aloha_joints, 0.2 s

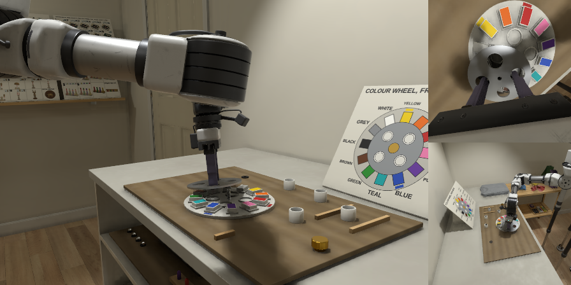R joints 45 81 -96 117 76 -96 103, 660 71 58, 1 -15 -99, -51 -85 12, 52. Torso joints 654. Base. Camera 285 -664 273, 45 88 -15, 89 -46 -3
[0.793, 1.415, -1.678, 2.038, 1.332, -1.683, 1.789, 0.47, 0.654, 0.000, 0.000, 0.000]

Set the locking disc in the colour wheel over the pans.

[0.850, 1.410, -1.635, 2.057, 1.362, -1.674, 1.774, 0.39, 0.654, 0.000, 0.000, 0.000]
